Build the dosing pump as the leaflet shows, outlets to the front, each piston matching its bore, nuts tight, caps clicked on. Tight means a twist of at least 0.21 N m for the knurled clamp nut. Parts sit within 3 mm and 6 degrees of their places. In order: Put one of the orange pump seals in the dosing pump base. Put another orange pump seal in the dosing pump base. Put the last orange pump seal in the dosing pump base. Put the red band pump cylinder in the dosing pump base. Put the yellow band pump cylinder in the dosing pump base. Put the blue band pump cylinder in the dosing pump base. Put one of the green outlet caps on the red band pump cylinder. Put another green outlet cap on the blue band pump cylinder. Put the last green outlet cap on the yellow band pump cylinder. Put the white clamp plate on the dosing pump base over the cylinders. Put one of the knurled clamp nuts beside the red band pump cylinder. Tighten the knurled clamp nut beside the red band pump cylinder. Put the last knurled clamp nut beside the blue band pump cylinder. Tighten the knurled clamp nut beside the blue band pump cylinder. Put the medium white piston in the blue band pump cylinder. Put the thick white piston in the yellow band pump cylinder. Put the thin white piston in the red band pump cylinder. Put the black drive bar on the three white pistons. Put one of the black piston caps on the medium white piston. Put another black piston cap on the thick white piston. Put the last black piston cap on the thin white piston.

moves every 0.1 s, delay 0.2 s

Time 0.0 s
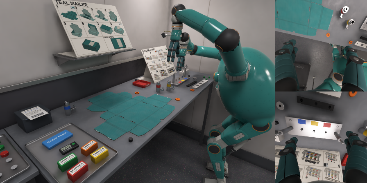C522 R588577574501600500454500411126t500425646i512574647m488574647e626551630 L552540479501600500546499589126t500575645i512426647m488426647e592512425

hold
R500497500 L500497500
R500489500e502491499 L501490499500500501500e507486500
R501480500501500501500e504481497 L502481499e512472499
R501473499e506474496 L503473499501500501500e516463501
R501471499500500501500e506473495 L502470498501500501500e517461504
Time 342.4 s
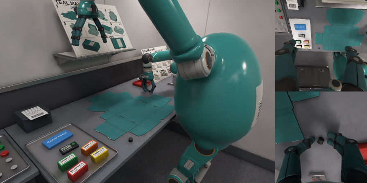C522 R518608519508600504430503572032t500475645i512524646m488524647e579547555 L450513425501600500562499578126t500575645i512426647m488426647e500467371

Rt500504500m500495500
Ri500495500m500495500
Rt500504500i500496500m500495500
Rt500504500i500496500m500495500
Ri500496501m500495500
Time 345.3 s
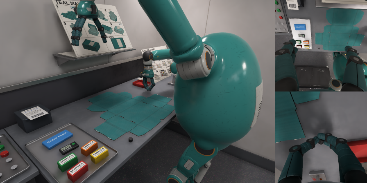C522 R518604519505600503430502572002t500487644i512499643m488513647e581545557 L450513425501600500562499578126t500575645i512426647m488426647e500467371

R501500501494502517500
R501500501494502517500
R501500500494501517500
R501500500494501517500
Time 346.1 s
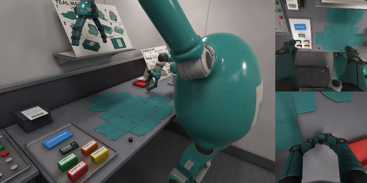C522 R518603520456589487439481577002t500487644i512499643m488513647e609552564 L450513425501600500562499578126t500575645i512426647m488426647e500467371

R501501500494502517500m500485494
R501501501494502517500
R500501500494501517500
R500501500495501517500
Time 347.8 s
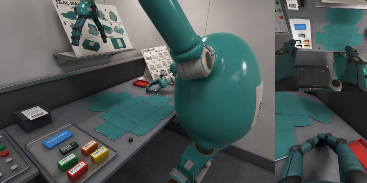C522 R518605521409534476464465587002t500487644i512499643m488513647e643571552 L450513425501600500562499578126t500575645i512426647m488426647e500467371

R500504500t500506498i500501501m500488495
R501507500t500505498i500502501m500489495
R501506500t500504499i500503502m500490496
Rt500503499
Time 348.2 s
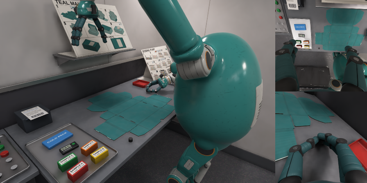C522 R517606521409534476464465587002t500486645i512499643m488512647e643572552 L450513425501600500562499578126t500575645i512426647m488426647e500467371

Ri500502501m500491496
hold
Ri500502501
Rm500492497
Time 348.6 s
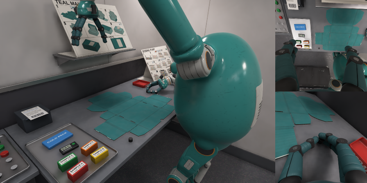C522 R518607521409534476464465587005t500485645i512501644m488512647e643572552 L450513425501600500562499578126t500575645i512426647m488426647e500467371

Rt500504499
hold
hold
R500502500
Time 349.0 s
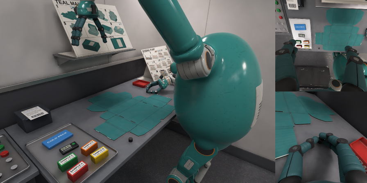C522 R518607521409534476464465587006t500485645i512503645m488512646e643572552 L450513425501600500562499578126t500575645i512426647m488426647e500467371

R501503500
Rt500503499i500501500m500494498
Rm500493498
Rt500503499
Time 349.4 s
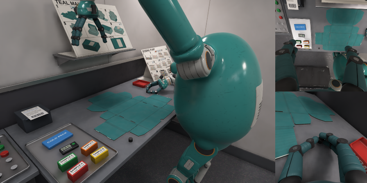C522 R518607521409534476464465587006t500485646i512503645m488512646e643572551 L450513425501600500562499578126t500575645i512426647m488426647e500467371

Rm500492497
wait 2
R501501501t500502500m500496499
R501500501t500499500m500500501
Rt500498500i500502500m500502500
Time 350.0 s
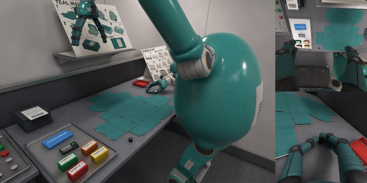C522 R518607521409534476464465587006t500485645i512504645m488512647e643572551 L450513425501600500562499578126t500575645i512426647m488426647e500467371

R500499500t500500499i500501500m500500499
R500498500t500498500i500502500m500501499
R500495500t500497500i500503500m500502499
R500486500t500488500i500516501m500510500
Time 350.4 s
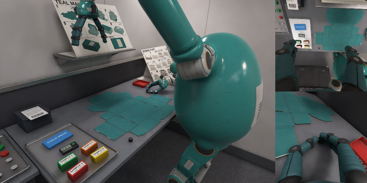C522 R518607521409534476464465587008t500484645i512505645m488514647e643572552 L450513425501600500562499578126t500575645i512426647m488426647e500467371

R499478500500501500500t500491500i500516501m500509500
R499481499499504496500t500496500i500514501
R499490498498507492500
R499495499497509489500
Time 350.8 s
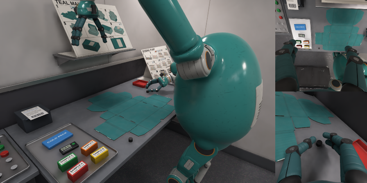C522 R518602521409534477465465587026t500475645i512515646m488521647e643570552 L450513425501600500562499578126t500575645i512426647m488426647e500467371

R499496500496511487500
R499496500495512486500
R499497499495512485500
R499497499496512485500
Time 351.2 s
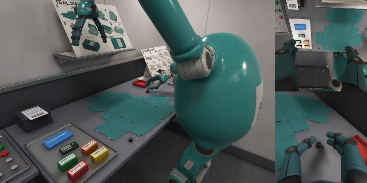C522 R518599521413548486471475592030t500476645i512522646m488523647e640575550 L450513425501600500562499578126t500575645i512426647m488426647e500467371

R499497499496512486500
R499497500496512486500
R499497500496512485500
R498497500496512485500
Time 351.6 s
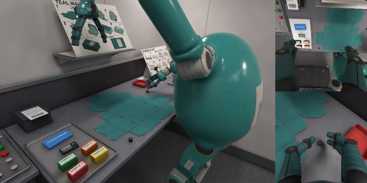C522 R518598521424565496484487598030t500476645i512522646m488523647e630578550 L450513425501600500562499578126t500575645i512426647m488426647e500467371

R498498500496512486500
R498498500496512486500
R498497500495512485500
R498497499495512485500e466489501
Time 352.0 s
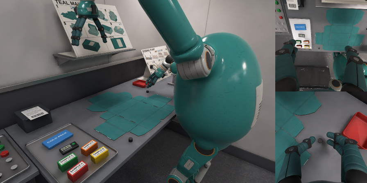C522 R517597521439579504500495600030t500476645i512522646m488523647e615578551 L450513425501600500562499578126t500575645i512426647m488426647e500467371

R498497499496511486500e469480506
R498497500496511486500e471472510
R498498501496512485500e473469510
R498498501495512486500e474469508
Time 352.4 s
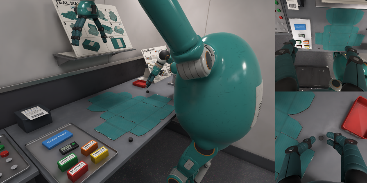C522 R517596520459591506516501599030t500476645i512522646m488523647e600573552 L450513425500600500562499578126t500575645i512426647m488426647e500467371

R498497500495512486500e477470506
R498498500495511486500e478471504
R498497501496511486500e479471502
R499499501496510488500e484476501
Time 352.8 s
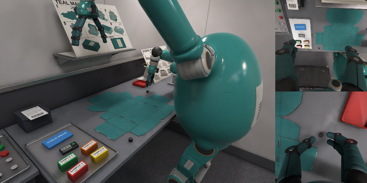C522 R517596520481598505534502594030t500476645i512522646m488523647e589560555 L450513425501600500562499578126t500575645i512426647m488426647e500467371

R498498500497507492500e488481500
R499499500499504496500
R500500500
hold
